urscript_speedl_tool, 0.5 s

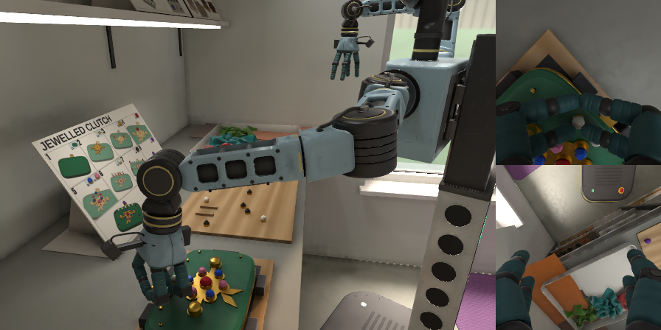R 362 149 1307, 0 100 0, -62 0 -78, 112, tips 19 -66 131, 19 66 131, -19 66 131, -19 -66 131. L -149 419 457, -11 99 -9, -60 0 80, 0, tips 19 7 108, 19 -7 108, -19 -10 108, -19 11 108. Base. Camera 476, 0 36 93, 100 0 0

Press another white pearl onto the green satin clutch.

speedl(in_tool([0.000, 0.000, 0.000, 0.00, 0.00, 0.00]), a=5) # right
rq_move(0) # right
set_thumb([0.000, 0.000, 0.000]) # right
set_index([0.000, 0.000, 0.000]) # right
set_middle([0.000, 0.000, 0.000]) # right
set_ring([0.000, 0.000, 0.000]) # right
speedl(in_tool([-0.070, 0.030, -0.061, 0.02, 0.00, -0.16]), a=5) # left
rq_move(203) # left
set_thumb([0.000, 0.016, 0.002]) # left
set_index([0.000, -0.019, 0.002]) # left
set_middle([0.000, -0.014, 0.002]) # left
set_ring([0.000, 0.014, 0.002]) # left
set_base([0.000, 0.000, 0.000])
